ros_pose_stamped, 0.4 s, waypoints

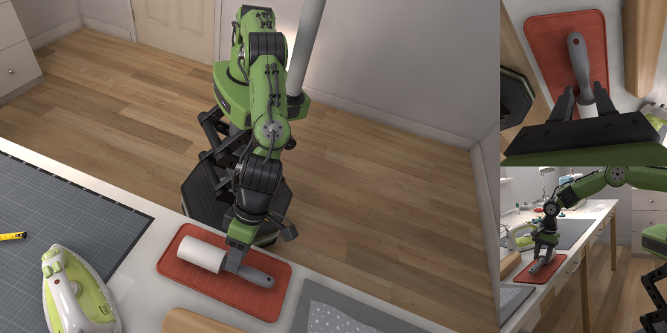R 275 565 814, 21 23 -95, 66 68 31, 39. Camera 429 818 1432, -34 -59 -74, -91 39 12
pose: {position: {x: 0.2755, y: 0.5651, z: 0.8136}, orientation: {x: 0.369, y: 0.916, z: 0.148, w: 0.058}}
gripper: {position: 0.0389}

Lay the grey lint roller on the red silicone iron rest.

pose: {position: {x: 0.2617, y: 0.5508, z: 0.8784}, orientation: {x: 0.370, y: 0.916, z: 0.147, w: 0.058}}
